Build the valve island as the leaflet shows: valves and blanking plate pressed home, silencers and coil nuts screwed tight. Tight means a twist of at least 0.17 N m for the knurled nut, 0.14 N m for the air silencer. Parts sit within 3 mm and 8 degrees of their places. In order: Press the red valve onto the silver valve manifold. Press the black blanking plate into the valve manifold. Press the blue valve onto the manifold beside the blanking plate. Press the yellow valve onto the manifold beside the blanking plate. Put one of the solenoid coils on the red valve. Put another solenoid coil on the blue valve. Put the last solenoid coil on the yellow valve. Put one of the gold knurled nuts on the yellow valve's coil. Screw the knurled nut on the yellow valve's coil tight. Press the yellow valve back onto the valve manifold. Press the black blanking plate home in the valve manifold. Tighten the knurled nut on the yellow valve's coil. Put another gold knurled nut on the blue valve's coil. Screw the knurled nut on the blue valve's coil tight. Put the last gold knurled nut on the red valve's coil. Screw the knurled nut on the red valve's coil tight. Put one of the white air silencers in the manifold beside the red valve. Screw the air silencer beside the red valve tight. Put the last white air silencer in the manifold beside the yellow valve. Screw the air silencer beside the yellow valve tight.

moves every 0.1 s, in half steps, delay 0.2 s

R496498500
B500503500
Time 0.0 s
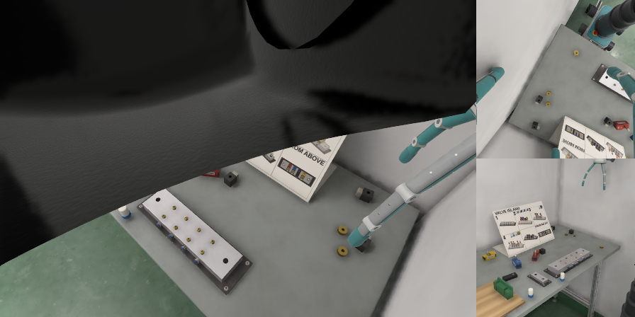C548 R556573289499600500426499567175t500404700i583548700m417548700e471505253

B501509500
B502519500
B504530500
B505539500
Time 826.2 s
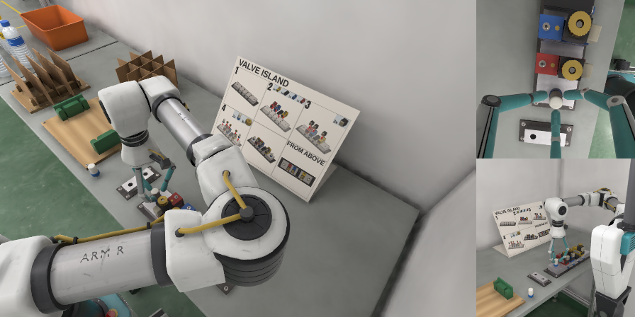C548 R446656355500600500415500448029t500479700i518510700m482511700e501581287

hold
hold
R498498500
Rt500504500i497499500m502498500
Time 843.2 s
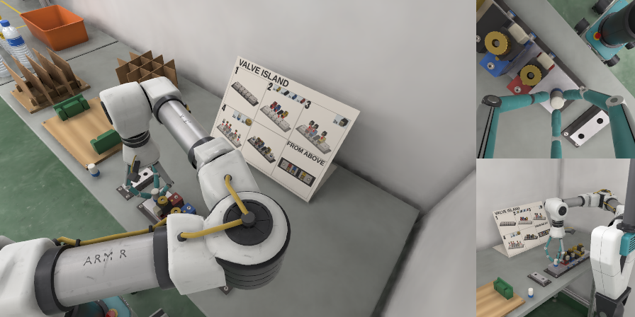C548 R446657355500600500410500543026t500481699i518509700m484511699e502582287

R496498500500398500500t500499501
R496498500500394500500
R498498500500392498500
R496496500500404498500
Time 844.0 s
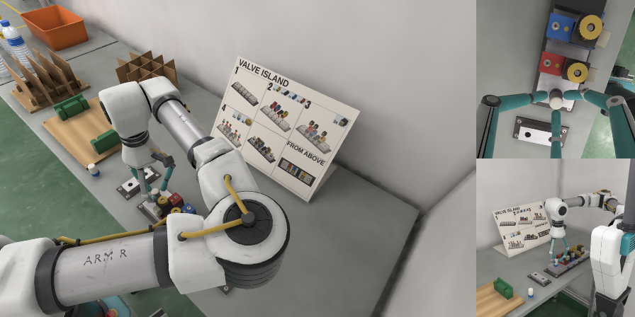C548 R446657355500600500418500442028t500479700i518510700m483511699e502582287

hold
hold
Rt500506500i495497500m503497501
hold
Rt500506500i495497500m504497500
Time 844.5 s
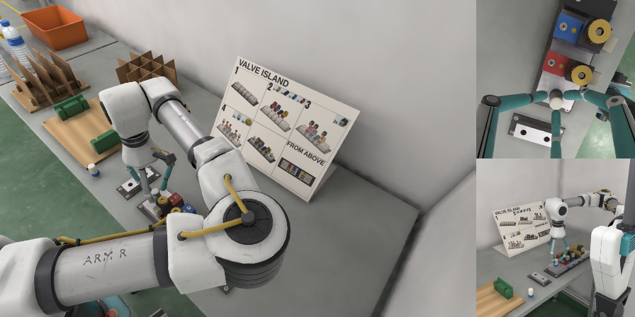C548 R446657355500600500420500440026t500481700i517510700m483510699e502582287

Rt500506500i499500500m505497500
Rt500502499i497499499m503499499
Rt500506498i491495497m508496497
Rt500508496i487493495m511493495
Ri488493496
R496498500500522500500i489494496m510494496
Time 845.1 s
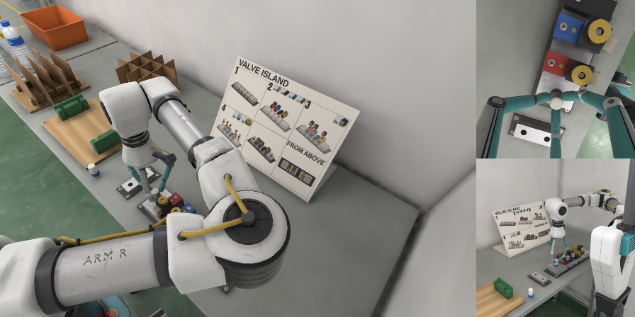C548 R446657355500600500420500440017t500486700i514508700m486508700e502582287

R496496500500562500500
R496496498500596500500t500508498
R498496498500614500500
R498496498500620500500e499496494
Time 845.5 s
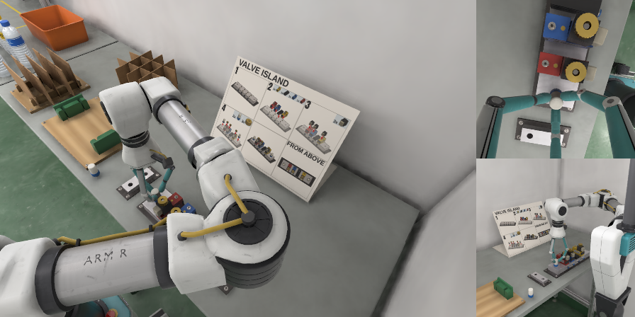C548 R446657355500600500406500466017t500486699i514507700m487508699e502582287

R496496500500622500500
R496496500500600500500
R496496500500560500500
hold
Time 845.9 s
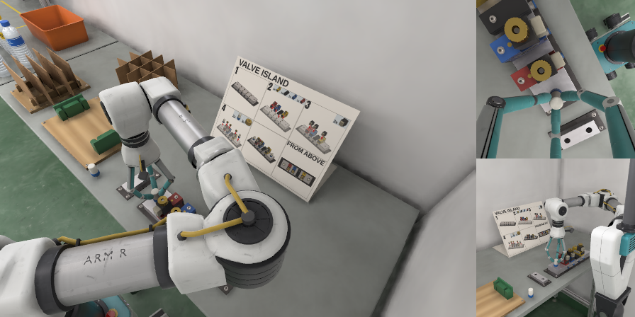C548 R446657355500600500407500536017t500486699i514507700m487508699e502582287

hold
Ri488496496
hold
hold
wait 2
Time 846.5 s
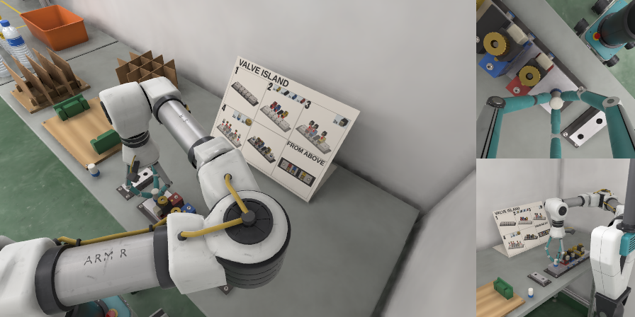C548 R446657355500600500411499545017t500486699i514507700m487508699e502582287

hold
R496494500t500504499i494498498m504497498
Rt500501500i500500501m500500501
Rt500499500i501501500m499501500
R496496500t500499500i501501500m499501500
Rt500498499i501501499m498501499
Rt500498500i502501500m497501500
Rt500496500i503502500m497502500
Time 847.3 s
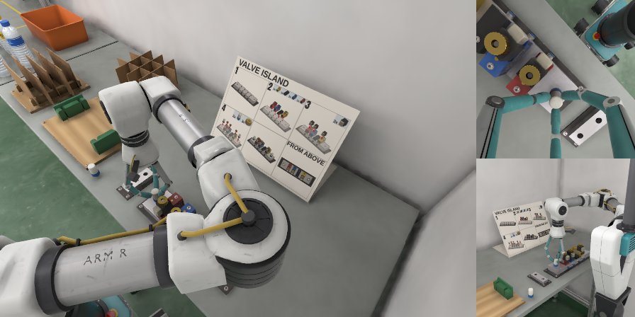C548 R446656355500600500411499545022t500483700i516508700m485509700e502582287

Ri502502500
hold
hold
R498498500500480498500
R498498500500444498500
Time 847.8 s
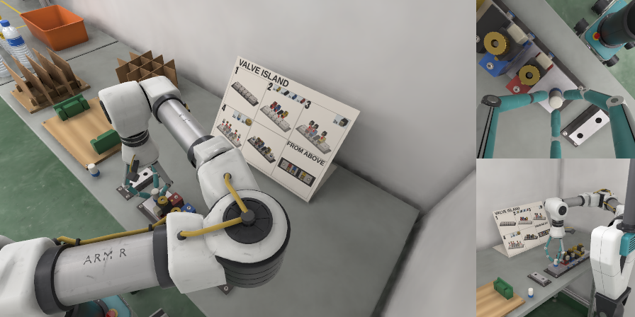C548 R446656355500600500411499545029t500479700i518510700m482511700e502582287

R496498500500414500500e501500492
R496500498500398500500
R498498498500394500500
R498498498500392500500
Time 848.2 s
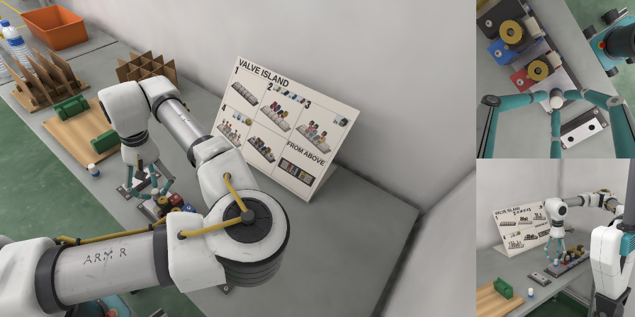C548 R446656355500600500401500512029t500479700i518510700m482511700e501582287

R498498500500404500500
R496498500500426500500
R496498500500454500500
R496498500
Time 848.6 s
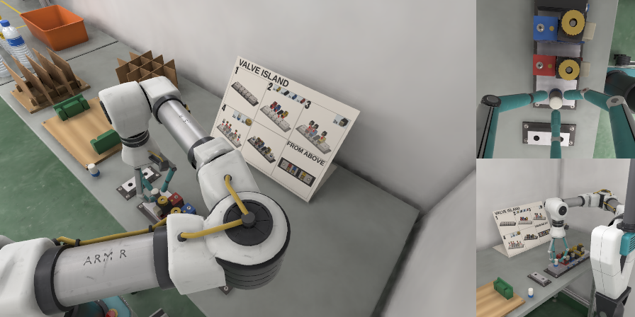C548 R446657355499600500412499452029t500479700i518510700m482511700e502583287

hold
hold
hold
hold
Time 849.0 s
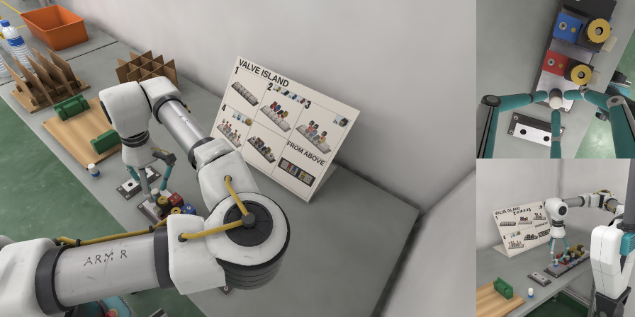C548 R446657355499600500420499440029t500479700i518510700m482511700e502583287

hold
R498500498
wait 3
Rt500504500i497498500m503498500
Rt500506500i495497500m505497500
Rt500506500i495497500
Rt500506500i495497500m505497500
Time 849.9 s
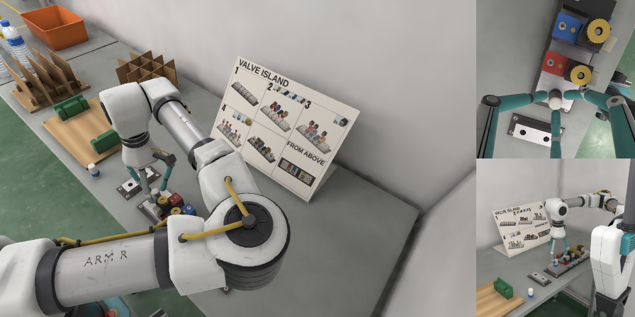C548 R446657355499600500420499440025t500482700i517509700m484510700e502583286

R496498500500506498500t500501500i495497500m501499500e501494494
R496498500500540498500t500505498i494497498m505496498
R496498500500580500500t500509496i489494495m511493495
R496500500500608500500t500511496i487494494m513492495
